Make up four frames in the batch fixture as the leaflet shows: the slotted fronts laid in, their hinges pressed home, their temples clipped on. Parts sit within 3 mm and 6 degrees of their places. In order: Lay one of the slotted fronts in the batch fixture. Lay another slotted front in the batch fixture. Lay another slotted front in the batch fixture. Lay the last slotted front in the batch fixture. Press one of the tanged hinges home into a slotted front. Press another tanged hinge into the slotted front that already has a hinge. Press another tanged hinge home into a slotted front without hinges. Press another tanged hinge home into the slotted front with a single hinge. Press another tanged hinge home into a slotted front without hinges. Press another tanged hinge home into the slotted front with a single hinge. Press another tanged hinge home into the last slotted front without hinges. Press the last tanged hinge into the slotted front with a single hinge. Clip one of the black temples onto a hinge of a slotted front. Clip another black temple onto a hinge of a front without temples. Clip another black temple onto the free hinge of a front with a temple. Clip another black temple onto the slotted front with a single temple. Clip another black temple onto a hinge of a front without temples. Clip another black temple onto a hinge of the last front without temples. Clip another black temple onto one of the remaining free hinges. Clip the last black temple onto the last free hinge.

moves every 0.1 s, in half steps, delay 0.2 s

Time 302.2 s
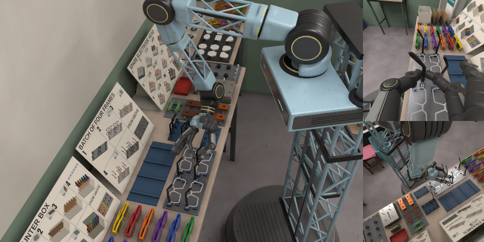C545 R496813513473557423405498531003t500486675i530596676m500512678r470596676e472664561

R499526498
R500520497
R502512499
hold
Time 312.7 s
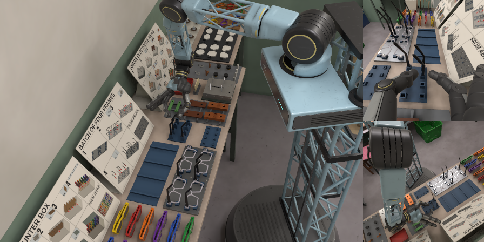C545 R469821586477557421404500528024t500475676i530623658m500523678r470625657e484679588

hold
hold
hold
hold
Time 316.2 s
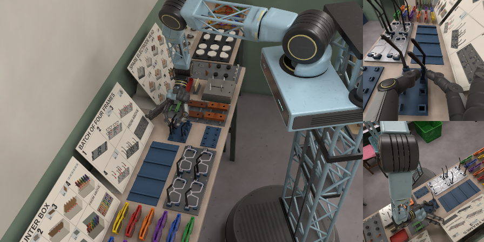C545 R467830579477558422404500528009t500482676i530623658m500514678r470625657e483685585

Rt500501500i500501499m500498499
Rt500503499i500499500m500494497r500497502
Rt500505498i500495504m500489495r500493506
Rt500506497i500492506m500489495r500493506
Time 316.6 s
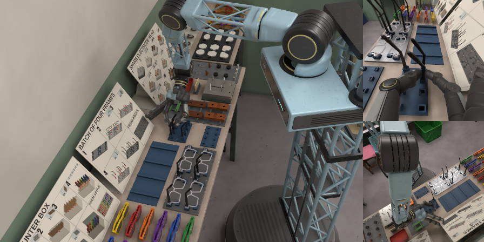C545 R467830579477558422404500528006t500484676i530623658m500513679r470625657e483685585

Rt500507497i500493506m500489495r500492506
Ri500495504r500492506
Ri500497502m500489496r500492506
Rr500492505
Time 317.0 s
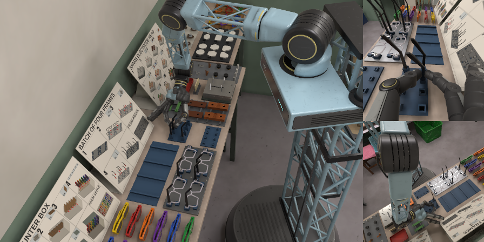C545 R467830579477558422404500528004t500484675i530611668m500511678r470616664e483685585

Rr500492505
Rr500492505
Ri500501499r500492505
Rr500492504
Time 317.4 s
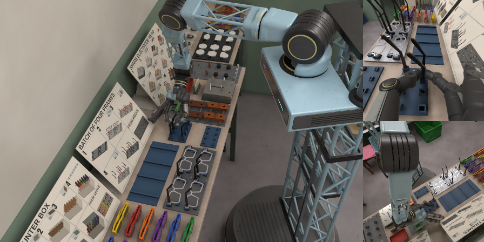C545 R467830579477558422404500528004t500484675i530606671m500511678r470607670e483685585

Rt500508497m500488495r500495503
R500494500t500510496i500504497m500485493r500497501
R501488502m500484493r500497501
R501480502r500498501
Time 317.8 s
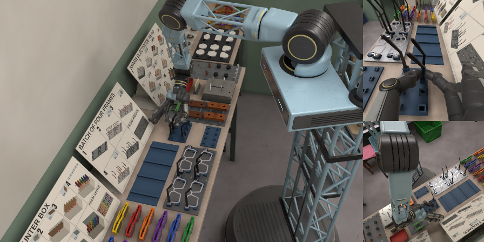C545 R467830579477558422404500528004t500484675i530603674m500511678r470599675e483685585

R502474499r500497501
R499466498
R499460498
R500452500
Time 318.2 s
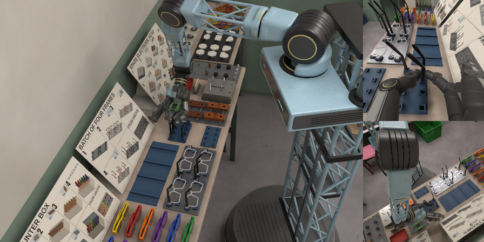C545 R467825579476558422404499528003t500485675i530602674m500511678r470596676e483682585

R500444500
R500434500
R500426500e503434495
R503420500
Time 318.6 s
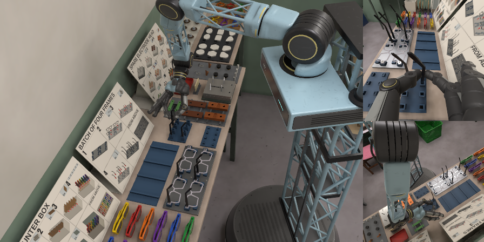C545 R467815580476558422404499529003t500485675i530602674m500511678r470594676e482673583

R506416500
R506414492
R503418479
R506444447
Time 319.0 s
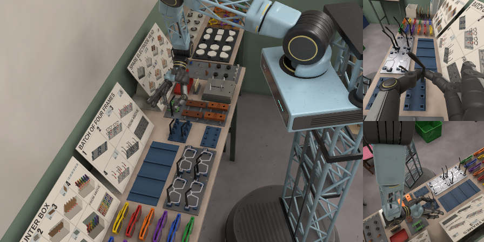C545 R468799580476558422404499529003t500485675i530602674m500511678r470594676e482658581

R511474416497500500500
R516496393
R515496389
R519502391500502500500
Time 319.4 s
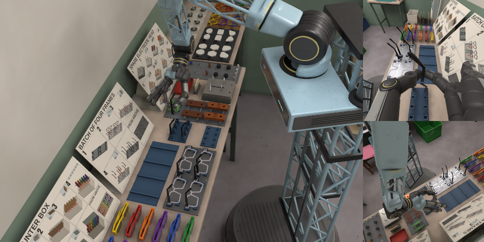C545 R469790567476558422404499529003t500485675i530602674m500511678r470594676e482646574

R518506394
R521504394500502500500
R520496392498502501500
R523498392
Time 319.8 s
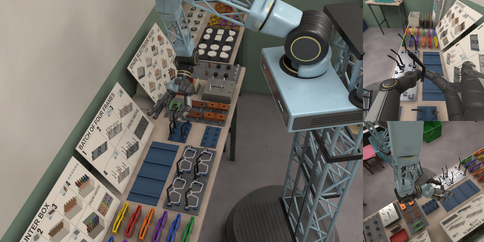C545 R473790546475557422405499530003t500485675i530602674m500511678r470594676e479642565

R521510399500502500500
R518534420500502500500
R514556446
R506570471
